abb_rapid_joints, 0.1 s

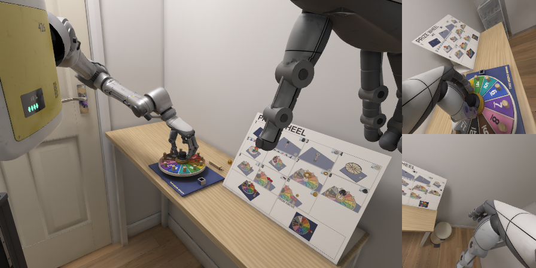R joints 46 83 -12 118 -101 91 -138, 514 -332 439, 0 0 -100, 100 0 0, 104, tips 9 -10 133, 25 112 135, 7 113 135, -11 113 131. L joints -5 69 -31 133 31 -47 30, 445 336 82, 2 2 -100, -88 48 -1, 38, tips 14 -24 134, 25 -78 135, 7 -78 135, -11 -44 71. Torso joints 824. Base. Camera 359 -524 519, 17 91 -38, 99 -16 5
T_ROB_R: MoveAbsJ [45.5,83.0,-12.0,118.0,-101.3,90.6,-138.0], vmax, fine, tool0;
T_ROB_R: g_MoveTo 103.7;
T_ROB_R: Set_thumb [8.8,-9.9,133.1];
T_ROB_R: Set_index [24.9,112.2,134.9];
T_ROB_R: Set_middle [6.5,112.7,135.3];
T_ROB_R: Set_ring [-11.4,113.1,131.3];
T_ROB_L: MoveAbsJ [-4.8,68.9,-30.9,132.8,30.6,-47.1,29.7], vmax, fine, tool0;
T_ROB_L: g_MoveTo 37.9;
T_ROB_L: Set_thumb [14.1,-23.7,134.5];
T_ROB_L: Set_index [25.3,-77.9,135.5];
T_ROB_L: Set_middle [6.6,-77.6,135.1];
T_ROB_L: Set_ring [-10.8,-43.7,70.7];
Set_torso [823.6];
Set_base [0.0,0.0,0.0];

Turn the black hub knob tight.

T_ROB_R: MoveAbsJ [45.5,82.8,-12.2,117.9,-101.6,90.5,-138.1], vmax, fine, tool0;
T_ROB_L: MoveAbsJ [-7.1,53.1,-27.5,135.0,10.7,-71.6,52.2], vmax, fine, tool0;
T_ROB_L: g_MoveTo 37.7;
T_ROB_L: Set_thumb [14.3,-23.7,134.5];
T_ROB_L: Set_index [25.3,-78.3,135.5];
T_ROB_L: Set_middle [6.5,-77.5,135.2];
T_ROB_L: Set_ring [-10.8,-43.7,71.5];
Set_base [-0.1,0.1,0.0];
